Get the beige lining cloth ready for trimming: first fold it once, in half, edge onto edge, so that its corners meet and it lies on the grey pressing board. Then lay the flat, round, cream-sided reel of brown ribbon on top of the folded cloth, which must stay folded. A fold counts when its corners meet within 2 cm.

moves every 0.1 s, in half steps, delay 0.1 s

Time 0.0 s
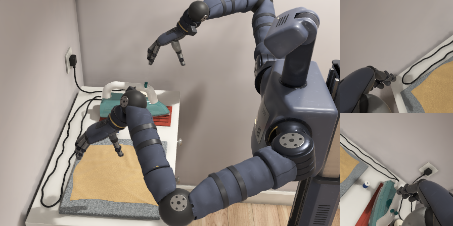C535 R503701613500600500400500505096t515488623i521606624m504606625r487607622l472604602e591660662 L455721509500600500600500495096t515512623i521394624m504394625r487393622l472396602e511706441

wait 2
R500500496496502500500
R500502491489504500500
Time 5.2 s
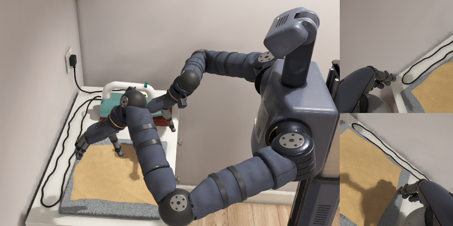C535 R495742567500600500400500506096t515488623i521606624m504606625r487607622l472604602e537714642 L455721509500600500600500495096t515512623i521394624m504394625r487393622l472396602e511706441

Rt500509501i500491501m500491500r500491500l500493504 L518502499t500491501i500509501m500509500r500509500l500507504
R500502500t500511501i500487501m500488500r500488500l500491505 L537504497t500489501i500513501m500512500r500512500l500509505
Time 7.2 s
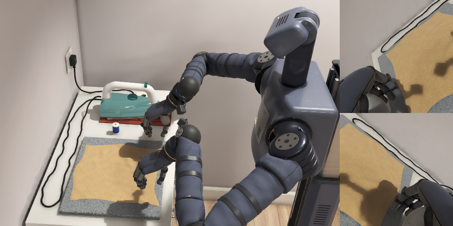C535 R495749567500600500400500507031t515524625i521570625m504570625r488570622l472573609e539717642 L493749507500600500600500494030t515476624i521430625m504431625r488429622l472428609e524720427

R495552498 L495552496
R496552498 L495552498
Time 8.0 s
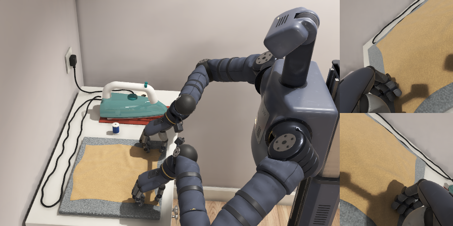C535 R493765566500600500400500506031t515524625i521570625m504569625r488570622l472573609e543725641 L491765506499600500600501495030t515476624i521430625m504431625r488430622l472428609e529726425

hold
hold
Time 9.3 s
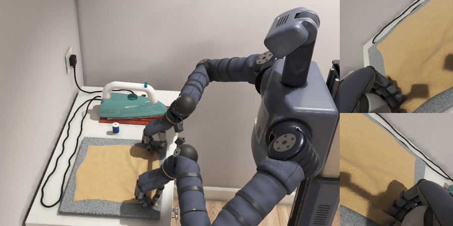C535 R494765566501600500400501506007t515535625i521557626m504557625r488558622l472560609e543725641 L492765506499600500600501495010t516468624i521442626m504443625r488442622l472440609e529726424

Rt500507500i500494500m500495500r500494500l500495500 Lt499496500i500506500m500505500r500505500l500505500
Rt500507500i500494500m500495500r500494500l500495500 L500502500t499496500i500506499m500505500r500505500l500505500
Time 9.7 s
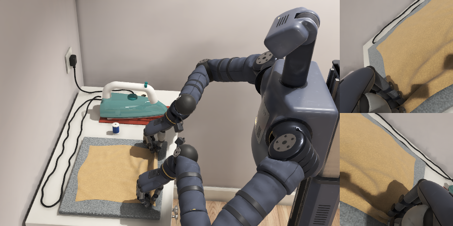C535 R494765566500600500400500506000t515539626i521553626m504552626r487551622l472554609e543725641 L492765506499600500600501495000t515464624i521449626m504449625r488448622l472447609e529726424

Rt501509497m500498498 Lt500494500m500505500
Rt501514495i499493497m500497498 Lt500497499i500501499m500501499
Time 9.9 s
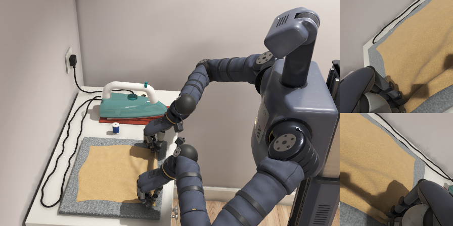C535 R493765566500600500400500506000t514539626i522551626m504550626r487548622l472550609e543725641 L492765506499600500600501495000t515464625i521450625m504451626r487452622l472450609e529726424

Rt502520494i499490496m501494498 Lt501492497i499505498m500503498
Lt501487496i499508498m500504498
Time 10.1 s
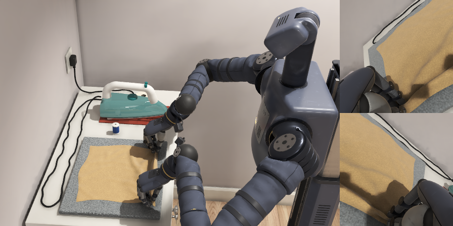C535 R493765566500600500400500506000t514539626i521550625m504550625r488547622l473549609e543725641 L492765506499600500600501495000t515463625i522449626m504451626r488453622l472451609e529726424

Lt501485495i499509497m500505498
Rt502520494
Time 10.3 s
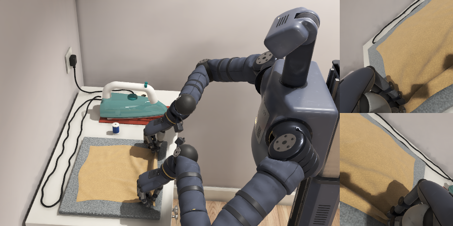C535 R493765566500600500400500506000t514539626i523549625m504550626r488547622l473549609e543725641 L492765506499600500600501495000t515462625i521449626m504452626r488453622l472451609e529726424

hold
hold
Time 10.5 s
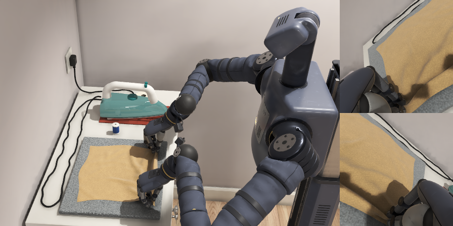C535 R493765566500600500400500506000t514539626i523549625m504550627r488547622l473549609e543725641 L492765506499600500600501495000t515463625i522451625m503452625r488453622l472451609e529726424

R502490501e497488507 L500490500
R504476502 L502474501
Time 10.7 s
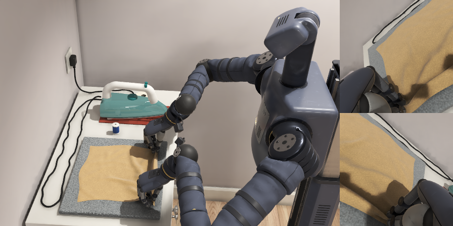C535 R494765566500600500400500506000t514539626i523549625m504550627r488547622l473549609e543725641 L492765506500600500600500495000t515463625i522451625m503452625r488453622l472451609e529726424

R504452502m500494497 L503452499
R506434501 L507434499
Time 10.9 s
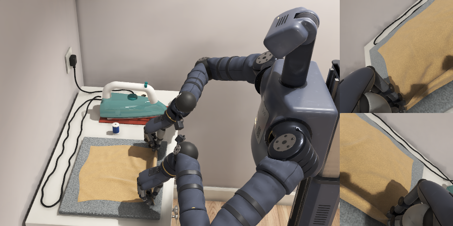C535 R494762566501600500400501506000t514539626i523549625m504550627r488547622l473549609e542723642 L492762506500600500600500495000t515463625i522451625m503452625r488453622l472451609e529726425

R507414499 L509416500e474464508
R509404500 L509404500e469454510
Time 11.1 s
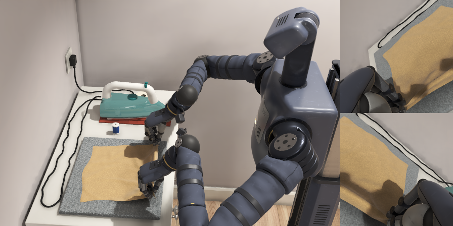C535 R495754566500600500400500506000t514539626i523549625m504550627r488547622l473549609e541721642 L493754506499600500600501495000t515463625i522451625m503452625r488453622l472451609e527723425

R509398500 L507398499e467446509
R510398498e470446493 L509398500e464424508
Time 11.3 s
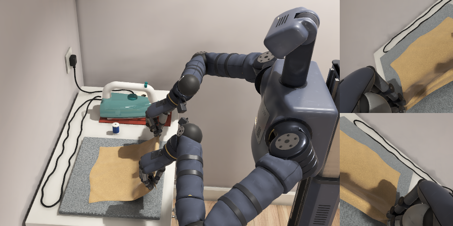C535 R495743566500600500400500506000t514539626i523549625m504550627r488547622l473549609e538717641 L494743506499600500600501495000t515463625i522451625m503452625r488454622l472451609e524718426

R510398498e472422498 L511398500e466398502
R509398500500500500500e480396506 L512398499e477382496
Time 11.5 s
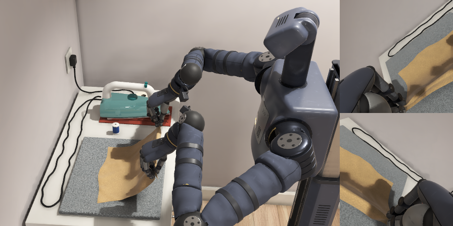C535 R496732566500600500400500506000t514539626i523548625m504550627r488547622l473549609e534711640 L495732506499600500600501495000t515463625i522451625m503452625r488454622l472451609e520711427

R511398500e490384508 L510398498e488380492
R509400500 L507400499e502380495
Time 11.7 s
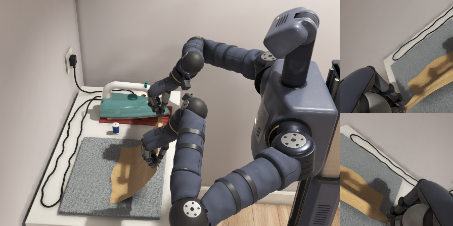C535 R497721566500600500400500506000t514539626i523548625m504550627r488547622l473549609e532700641 L496721506499600500600501495000t515463625i522451625m503452625r488454622l472451609e517698427

R496410500e507400503 L494410499e510394492
R475430502e510416502 L476430500e510430498
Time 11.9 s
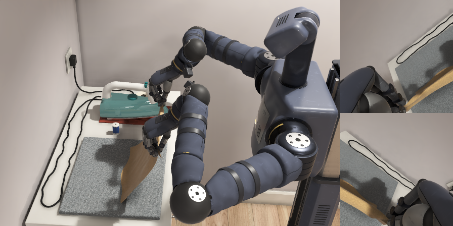C535 R498711565500600500400500506000t514539626i523548625m504550627r488547622l473549609e531690641 L496711506499600500600501495000t515463625i522451625m503452625r488454622l472451609e517686426

R448480503e504472500 L451482502e500480504
R426532504499500502500 L426530504499500502500
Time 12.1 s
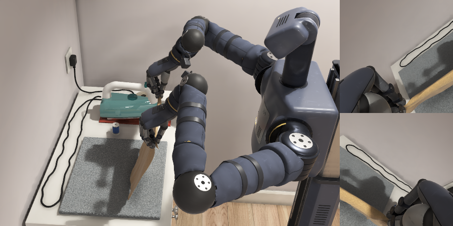C535 R495704566500600500400500506000t514539626i523548625m504550626r488547622l473549609e532680641 L493704506499600500600501495000t515463625i522451625m503452625r488454622l472451609e519677426

R410550505499500506500 L408550504499500506500
R405546505500500511500 L404546505500500509500
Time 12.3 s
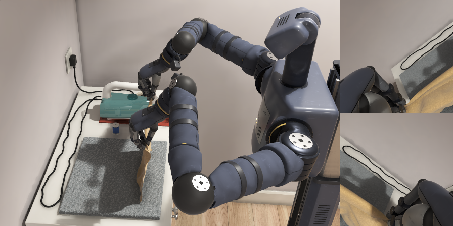C535 R486709566499600500400499506000t514539626i523548625m504550626r488547622l473549609e531681641 L484709506499600500600501495000t515463625i522451625m503452625r488454622l472451609e518679426

R407542506501500512500 L408542504501500512500
R410544505501500512500 L411544503501500512500
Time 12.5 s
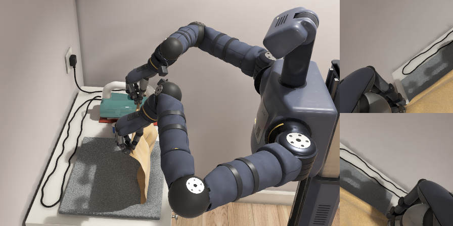C535 R476713567496600500400496506000t514539626i523548625m504550626r488547622l473549609e530685640 L474713507496600500600504495000t515463625i522451625m503452625r488454622l472451609e517682427

R414554505501500513500 L415554503501500512500
R419566505501500513500 L420566503501500513500
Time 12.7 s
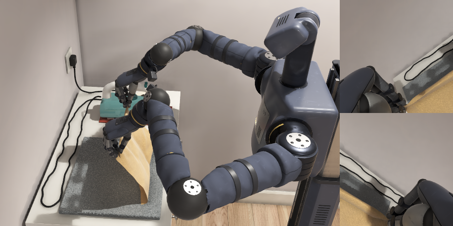C535 R466718567492600500400492506000t514539626i523548625m504550626r488547622l473549609e529688638 L465718507492600500600508495000t515463625i522451625m503452625r488454622l472451609e516685429

R425574506501500512500 L426574504501500513500
R429574505501500512500 L430574504501500512500
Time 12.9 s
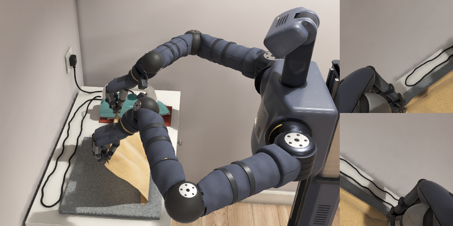C535 R458725568488599501401488506000t514539626i523548625m504550626r488547622l473549609e528692637 L456725508488599500599512495000t515463625i522451625m503452625r488454622l472451609e515690430

R438568505501500512500 L437568502501500512500
R446560504500500511500 L446560502500500511500
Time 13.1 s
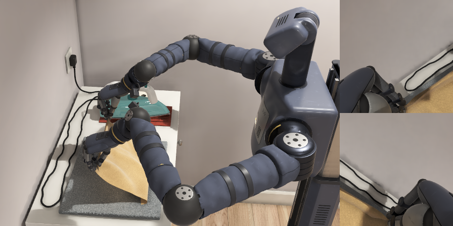C535 R450732568485599501401485506000t514539626i523548625m504550626r488547622l473549609e526696635 L449732508485599501599515495000t515463625i522451625m503452625r488454622l472451609e514694432

R457550503500500509500 L458550501500500509500
R471536502 L469536501
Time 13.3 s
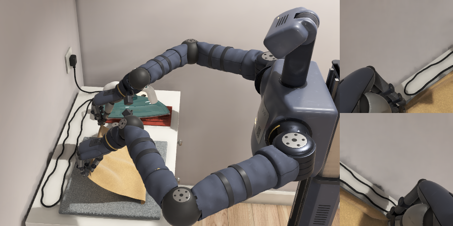C535 R445738569482598501402482506000t514539626i523548625m504550626r488547622l473549609e526700633 L443738508482598501598518495000t515463625i522451625m503452625r488454622l472451609e513698434

R484520502500500504500 L484520502500500504500
hold
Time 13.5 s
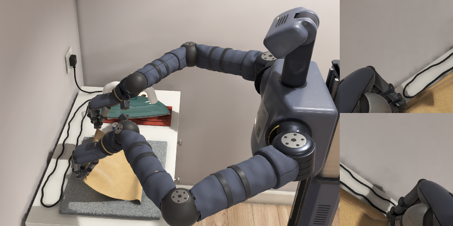C535 R442741569481598501402481506000t514539626i523548625m504550626r488547622l473549609e525702632 L440741509480598501598520495000t515463625i522451625m503452625r488454622l472451609e513700435

hold
hold
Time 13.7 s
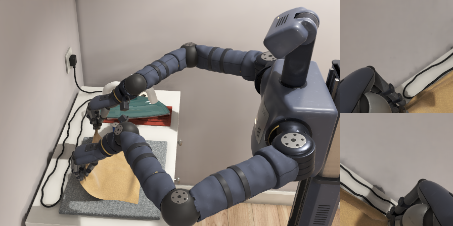C535 R442742569480598501402480506000t514539626i523548625m504550626r488547622l473549609e525703632 L440741509479598501598521495000t515463625i522451625m503452625r488454622l472451609e513701435

hold
hold
R493498501 L492498499
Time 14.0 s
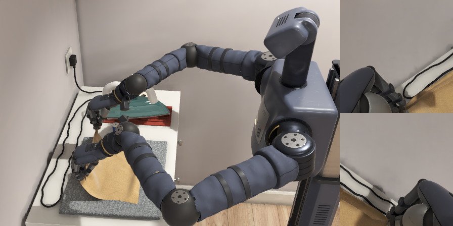C535 R442742569480598501402480506000t514539626i523548625m504550626r488547622l473549609e525703632 L440741509479598501598521495000t515463625i522451625m503452625r488454622l472451609e513701435

R484496502 L483496499
R475492502 L473492501
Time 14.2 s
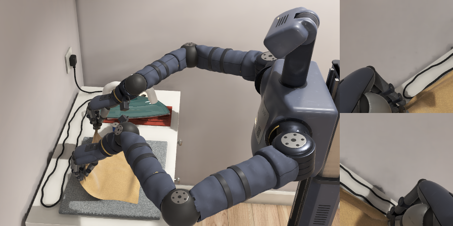C535 R441742569480598501402480506000t514539626i523548625m504550626r488547622l473549609e525703632 L439741509479598501598521495000t515463625i522451625m503452625r488454622l472451609e513701435

R469490501 L469492501
R467490500 L467490500
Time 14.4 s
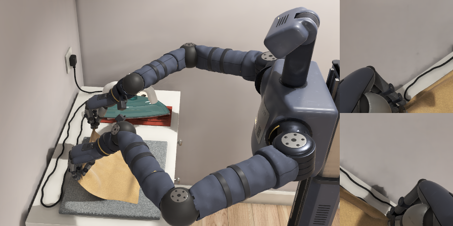C535 R439741569480598501402480506000t514539626i523548625m504550626r488547622l473549609e524702630 L436741509479598501598521495000t515463625i522451625m503452625r488454622l472451609e512701437

R469492501e490488484 L469492501e492490514
R473492501 L475492502e491486516
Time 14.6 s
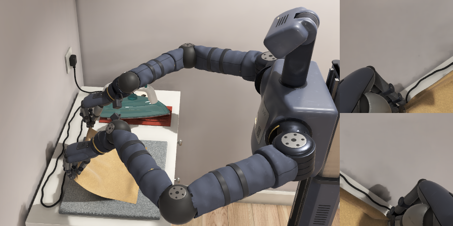C535 R435740569480598501402480506000t514539626i523548625m504550626r488547622l473549609e523702628 L433740509479598501598521495000t515463625i522451625m503452625r488454622l472451609e511700438

R479494502 L480494500e496496509
R490496502 L489496500e498500505
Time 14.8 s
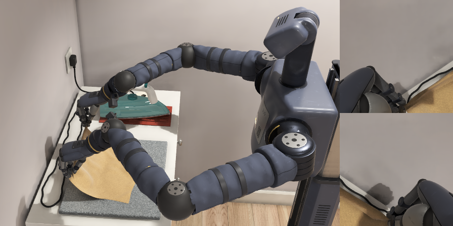C535 R432739569480598501402480506000t514539626i523548625m504550626r488547622l473549609e521700627 L430739509479598501598521495000t515463625i522451625m503452625r488454622l472451609e510699440

R497498501
hold
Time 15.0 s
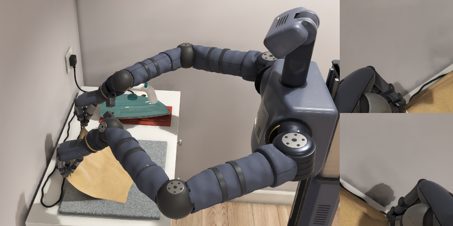C535 R430739570480598501402480506000t514539626i523548625m504550626r488547622l473549609e521700626 L429739509479598501598521495000t515463625i522451625m503452625r488454622l472451609e510699441

L500498500
hold
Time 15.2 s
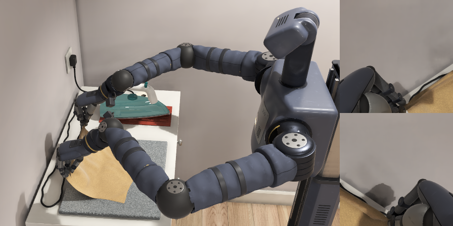C535 R430739570480598501402480506000t514539626i523548625m504550626r488547622l473549609e521700626 L429739509479598501598521495000t515463625i522451625m503452625r488454622l472451609e510699441

R504500500 L504500500
R521500498499500497500 L519500497499500497500
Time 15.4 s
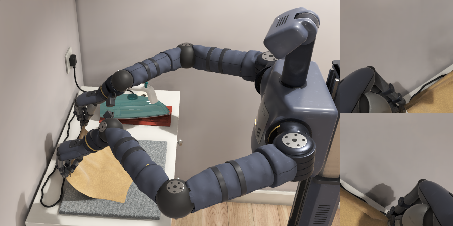C535 R430739570480598501402480506000t514539626i523548625m504550626r488547622l473549609e521700626 L428738509479598501598521495000t515463625i522451625m503452625r488454622l472451609e510698441

R540500498499500493500 L537500497499500493500
R557504500500500491500 L554502498500502491500
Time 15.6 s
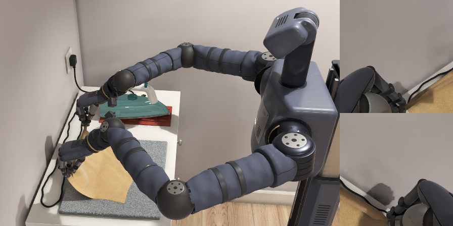C535 R433739569481598501402481506000t514539626i523548625m504550626r488547622l473549609e521700627 L431739509480598501598520495000t515463625i522451625m503452625r488454622l472451609e510699440

R569508498500500489500 L565508497500500489500
R576514497499500487500 L570516496499500487500
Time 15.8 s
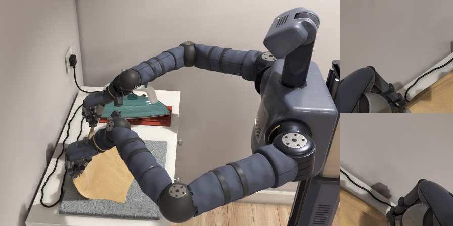C535 R440740569484599501401484506000t514539626i523548625m504550626r488547622l473549609e523701630 L437739509484599501599516495000t515463625i522451625m503452625r488454622l472451609e511699438

R576518497499500487500e519500526 L571522495499500487500e513500475
R578526498499500487500e521502527 L571528495498500486500
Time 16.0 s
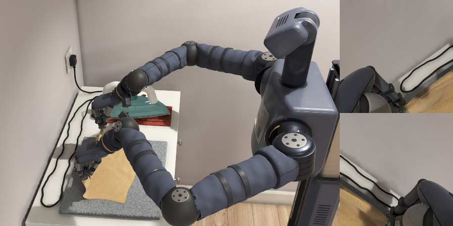C535 R448741569489599500401489506000t514539626i523548625m504550626r488547622l473549609e525701632 L445741508488599501599512495000t515463625i522451625m503452625r488454622l472451609e513699435

R575530499499500487500e519508522 L568532496498500486500
R573538498500500485500e518512519 L565540497499500487500
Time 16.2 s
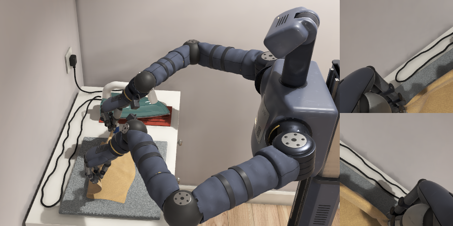C535 R457744568493600500400493506000t514539626i523548625m504550626r488547622l473549609e527701635 L453744508493600500600507495000t515463625i522451625m503452625r488454622l472451609e514699433

R566544499499500487500e517514516 L558546498499500487500
R558554498 L547554497
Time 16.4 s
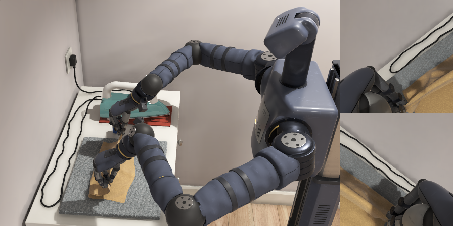C535 R465748568498600500400498506000t514539626i523548625m504550626r488547622l473549609e529703637 L460748508497600500600503495000t515463625i522451625m503452625r488454622l472451609e515701431

R546560501 L537560497
R528556502 L521556498
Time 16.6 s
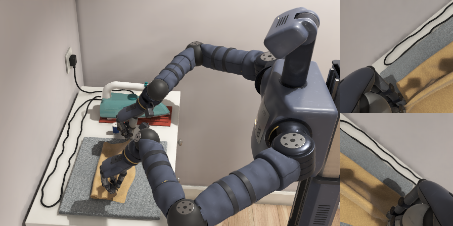C535 R470754568500600500400500506000t514539626i523548625m504550626r488547622l473549609e531705639 L465754507500600500600500495000t515463625i522451625m503452625r488454622l472451609e516704429

R513548501 L509546500
R504536500 L503534499
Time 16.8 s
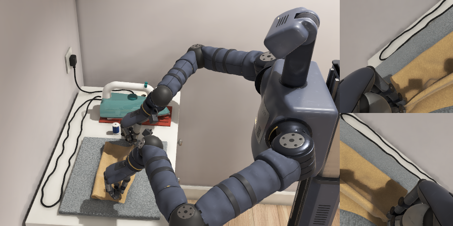C535 R473760568500600500400500506000t514539626i523548625m504550626r488547622l473549609e533708640 L467760507500600500600500495000t515463625i522451625m503452625r488454622l472451609e518707429

R500524500 L499520497
L498508499
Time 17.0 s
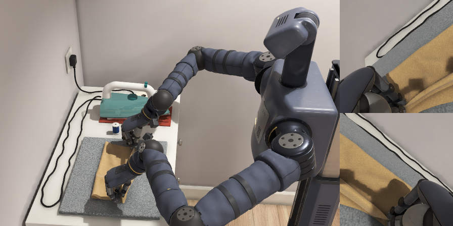C535 R473763568500600500400500506000t514539626i523548625m504550626r488547622l473549609e534710640 L467763507500600500600500495000t515463625i522451625m503452625r488454622l472451609e518709429

L498502499
hold
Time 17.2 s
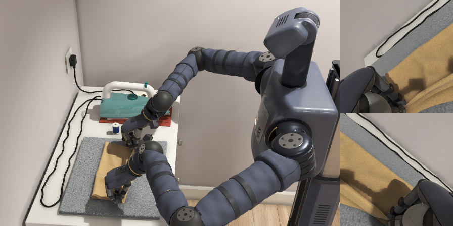C535 R473764568500600500400500506000t514539626i523548625m504550626r488547622l473549609e534711640 L467764507500600500600500495000t515463625i522451625m503452625r488454622l472451609e518709429

hold
R499498502t502519494i498493497m500495497 L500498500r500499500
R499496502t502515496i498496499m500497498r500501500l500501500 L500496500t501489497i499503499m501500499r500497500l500498500
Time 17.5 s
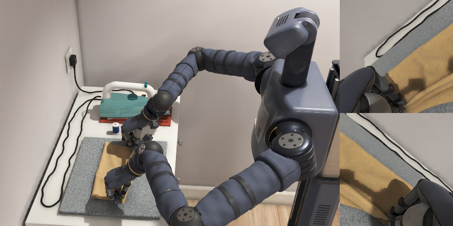C535 R473764568500600500400500506000t514539626i523548625m504550626r488547622l473549609e534711640 L467764507500600500600500495000t515463625i522451625m503452625r488454622l472451609e518709429

R499490502t501502498i499509502m500506499r500508500l499506500 L500490500t500501499i499491501m500489500r500490500l500488501
R499484502t501503498i499505501m501501499r500504500l500504500 L499486497t500498499i500492501m500493500r500492500l500492500
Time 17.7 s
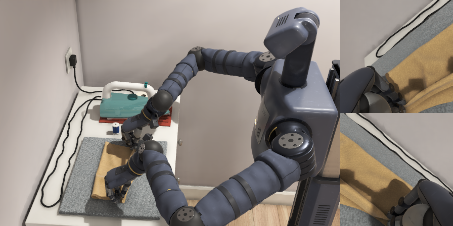C535 R473763568500600500400500506000t513539626i522549625m503550626r488548622l473550609e534711640 L467763507500600500600500495000t515462625i522450626m504451625r488452622l472450609e518709429

R499468502500498500500t502495498i499511500m501509499r500511500l499511500 L499482497t500508500i500486500m500486500r500488500l500488500
R501452503500496500500t502484497i499520498m501516499r500512500l501514500e499470508 L500482500t500517500i500480499m500483500r500482500l501486500e496484498
